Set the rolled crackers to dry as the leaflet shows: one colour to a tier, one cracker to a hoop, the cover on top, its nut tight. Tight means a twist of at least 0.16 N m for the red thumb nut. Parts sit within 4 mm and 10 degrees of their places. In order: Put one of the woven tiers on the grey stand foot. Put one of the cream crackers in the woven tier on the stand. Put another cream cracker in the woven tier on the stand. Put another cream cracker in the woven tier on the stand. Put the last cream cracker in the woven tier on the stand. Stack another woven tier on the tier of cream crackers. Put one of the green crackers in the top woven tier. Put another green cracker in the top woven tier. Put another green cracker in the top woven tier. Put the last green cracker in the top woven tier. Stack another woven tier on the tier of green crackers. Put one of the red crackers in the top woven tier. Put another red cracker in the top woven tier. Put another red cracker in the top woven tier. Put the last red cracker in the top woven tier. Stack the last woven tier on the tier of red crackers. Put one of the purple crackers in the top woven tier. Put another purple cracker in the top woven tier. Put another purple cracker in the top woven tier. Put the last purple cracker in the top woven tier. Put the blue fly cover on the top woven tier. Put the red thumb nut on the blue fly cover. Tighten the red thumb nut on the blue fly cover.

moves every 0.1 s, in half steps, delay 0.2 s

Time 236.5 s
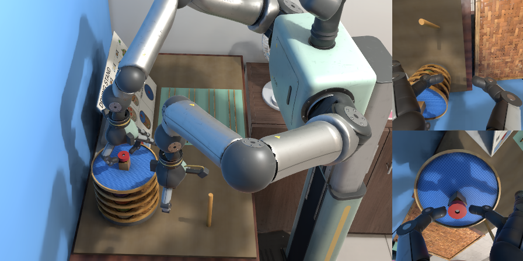C545 R453776498500600500569500573039t500471629i523602629m500528631r477603629e490670557 L490771459499600500480500402050t500535631i523397629m500467632r477397629e530672403

R500498502500392500500e498506496
R500500502500390500500e500502494
R502500502500390500500e500504496
R502498502500394500500
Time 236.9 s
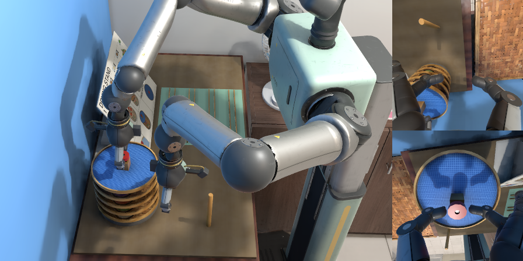C545 R452776498500600500495500600039t500471629i523602629m500528631r477603629e490671557 L489771459499600500481500402050t500535631i523397629m500467632r477397629e530672403

R502498502500412500500
R502496502500436500500t500502500m500498500
R502498502498466500500t500505500m500495500
R502498502498494500500t500508500m500492500
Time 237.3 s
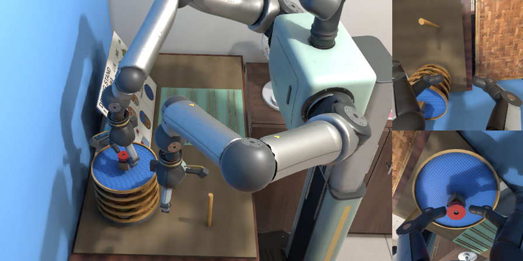C545 R452776498500600500428500569039t500471629i523602629m500528631r477603629e491669555 L489771459500600500480500402050t500535631i523397629m500467632r477397629e530672404

Rt500506500m500495500
R500498502500502500500t500498500m500495500
Rt500498499m500498499
Rt500501498i500499501m500495497r500497503
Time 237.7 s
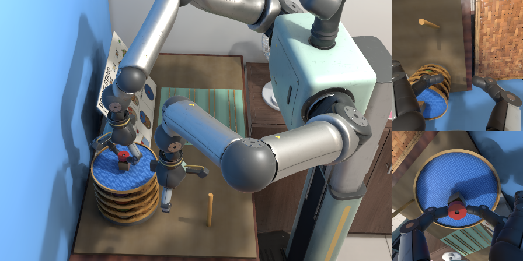C545 R452776498501600499419501558028t500476629i523602629m500522631r477603629e492668555 L490771459499600500481500402050t500535631i523397629m500467632r477397629e530672403

R502500502500504500500t500506497i500497503m500492496r500494505
R502498502500526500500i500494505m500491496r500494505
R502498504500554500500t500507498i500494505m500491497r500494505
R504498504500584500500t500507498i500494505m500491497r500494505
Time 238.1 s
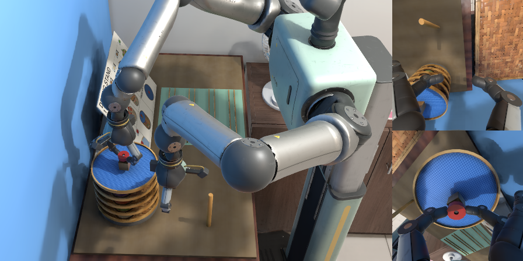C545 R452776498501600500419501559028t500474628i523601630m500520630r477601631e492668555 L489771459500600500481500402050t500535631i523397629m500467632r477397629e530672404

R504498504500606500500i500494505r500494505
R504498504500616500500i500493504m500490496r500493505
R504498504500616500500i500493504
R504498502500616500500t500507497i500493504
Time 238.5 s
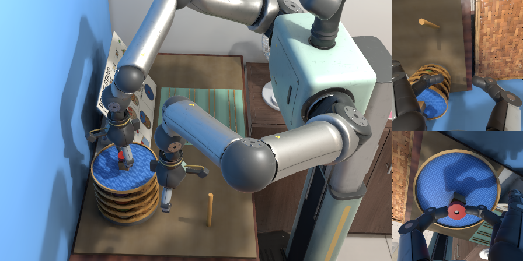C545 R452776499500600499465501594026t500475629i523594636m500519630r477594637e489672558 L490771459499600500480500402050t500535631i523397629m500467632r477397629e530672403

R504500502500618500500i500493504r500498501
R502500502500618500500
R502498500500616500500i500494503r500498501e494522496
R502498500500616500500i500495503r500497502e498510492
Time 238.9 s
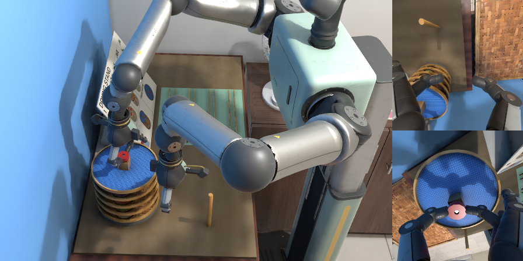C545 R453776499500600499549501587026t500476629i523586641m500520630r477588640e486679561 L489771459499600500481500402050t500535631i523397629m500467632r477397629e530672403

R502500500500616500500e502500490
R502498500500616500500e502500492
R500498500500616500500e500504492
R500498500500616500500e502498492
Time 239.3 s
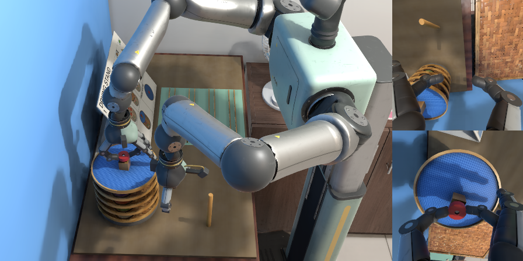C545 R453776498500600500598500518026t500476629i523580644m500520631r477586642e486682562 L490771459500600500481500402050t500535631i523397629m500467632r477397629e530672404

R500498500500618500500e502498490
R500498500500618500500e500504492
R500498500500616500500e500504492
R500498500500616500500e500506494
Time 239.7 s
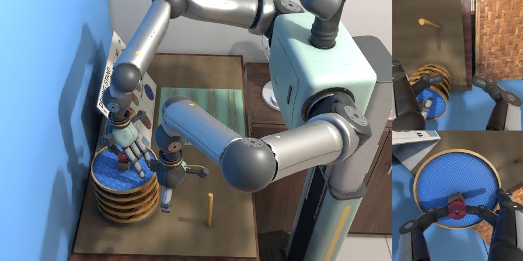C545 R453776498500600500577500436026t500476629i523579645m500520631r477585643e486681561 L490771459499600500480500402050t500535631i523397629m500467632r477397629e530672404

R500498502500618500500e500504494
R500498502500616500500e502498494
R498498502500616502500e500504494
R498498502500616500500e500504494
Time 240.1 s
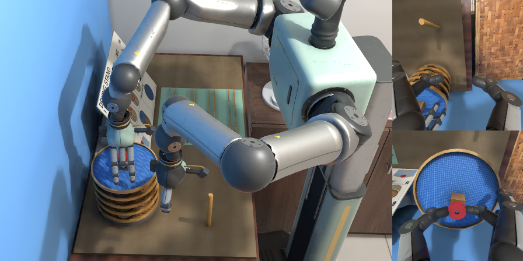C545 R453776498501600500500500400026t500476629i523579645m500520631r477585643e486682561 L489771459500600500480500402050t500535631i523397629m500467632r477397629e529672404

R498498504500610500500e502498494
R500498504500594500500e502496494
R500498504500570500500t500505498i500499500m500492496r500501499
R500498504500536500500t500502499m500497499r500501500
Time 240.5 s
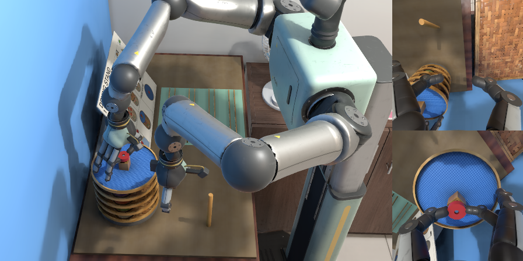C545 R452776498501600500425501434026t500476629i523579645m500520631r477585643e486682561 L490771459499600500481500402050t500535631i523397629m500467632r477397629e530672404

R500498502500506500500t500499500i500501500m500500501r500501500
R502498502500490500500i500501500m500501500r500499500
R502498504500480500500m500501500
R502500504500462500500t500500499m500501499r500501499
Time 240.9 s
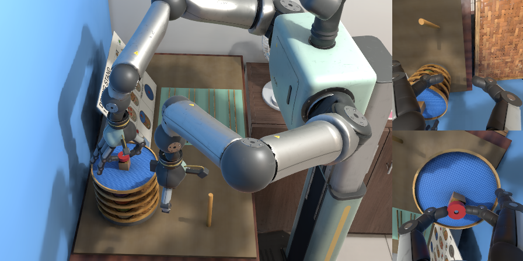C545 R452776498501600500408501461028t500474629i523578645m500520631r477586642e486682561 L489771459500600500481500402050t500535631i523397629m500467632r477397629e529672403

R502500502500442500500t500497500m500503500e506486490
R504498500500418500500t500495500i500508496m500507499r500512492
R504498502500396500500t500495501i500514492m500507500r500511493
R504500502500388500500t500497500i500517489m500504500r500516488e514470486
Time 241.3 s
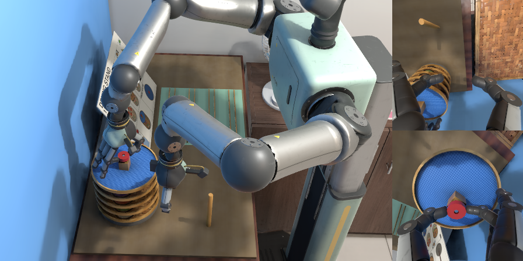C545 R452776498501600501422501437031t500473629i523579645m500522631r477581645e486680560 L489771459500600500480500402050t500535631i523397629m500467632r477397629e529672404

R504498502500388500500t500501500i500515490m500501500r500512491
R504496504500386500500i500510492
R502498504500386500500i500506495r500506496
R502498504500386500500i500504497r500512490
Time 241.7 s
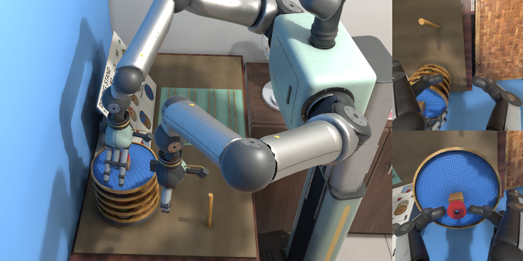C545 R452776498500600501491501400041t500469629i523596635m500528631r477591638e489674558 L489771459500600500480500402050t500535631i523397629m500467632r477397629e530672404

R504498502500386500500r500510492e504496494
R504498502500386500500r500505496
R502500504500386500500r500502498e500502498
R502498504500388500500e496506500
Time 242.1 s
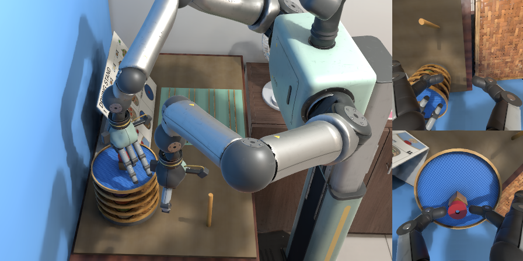C545 R453776498499600501569501428039t500471629i523603629m500528631r477601631e491670556 L490771459500600500481500402050t500535631i523397629m500467632r477397629e530672404

R502500504500388498500e496510500
R502498504500388500500r500502498
R502498504500384500500e502500496
R502496502500386500500e496508502
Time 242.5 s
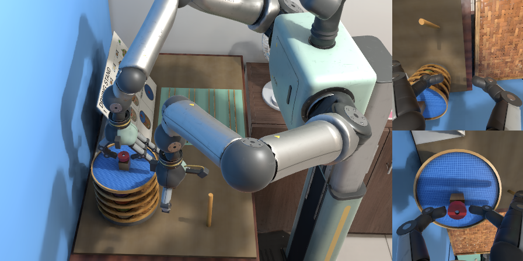C545 R453776498500600500600500504039t500471629i523603629m500528631r477601631e491670556 L489771459499600500481500402050t500535631i523397629m500467632r477397629e530672403

R502500504500386500500
R500498502500388500500e504498492
R502498502500386500500e498506498
R502498502500386500500e494512502
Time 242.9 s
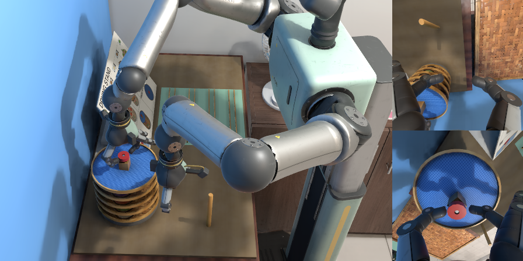C545 R453776499500600500562500578039t500471629i523603629m500528631r477601631e491668556 L489771459499600500480500402050t500535631i523397629m500467632r477397629e530672403

R502498502500388500500e496508498
R502498502500386500500e502500494
R500498502500390500500e500504496
R500498502500406500500e496510500
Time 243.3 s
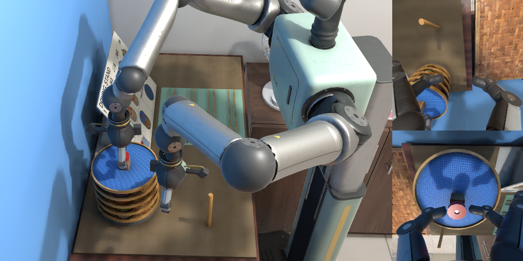C545 R453776499500600500482500598039t500471629i523603629m500528631r477601631e491669556 L489771459500600500481500402050t500535631i523397629m500467632r477397629e530672403

R502500502500432500500t500502500m500498500r500502498
R502498504500466500500t500505500m500495500
R502498504t500509500m500492500
Rt500504500m500495500r500502498
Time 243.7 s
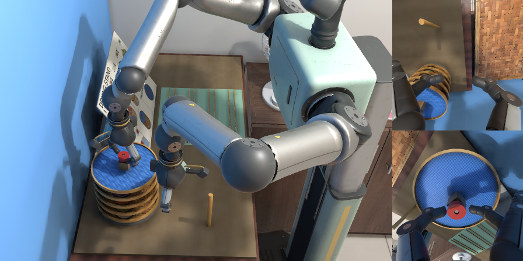C545 R452776498500600500424500565038t500471629i523603629m500527631r477601631e491669556 L489771459499600500480500402050t500535631i523397629m500467632r477397629e530672403

Rt500498499m500495500
Rt500500498m500496498r500502498
Rt500503497i500497503m500493496r500499501
R502500502498506500500t500507497i500493506m500491495r500496503
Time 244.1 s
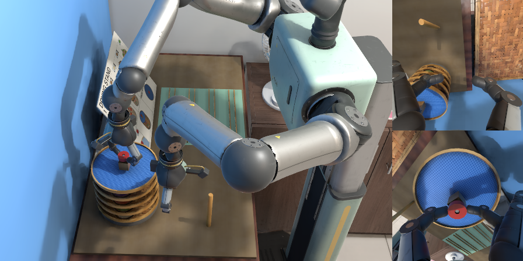C545 R452776498500600500421500561031t500474630i523603629m500522631r477600631e491669555 L490771459499600500481500402050t500535631i523397629m500467632r477397629e530672403

R502498502498528500500i500493506r500493505
R504496502500554500500t500508498i500493506m500491497r500493505
R502496502500582500500t500505499i500493505m500494499r500493505
R502498502500604500500i500494504m500493498r500493504
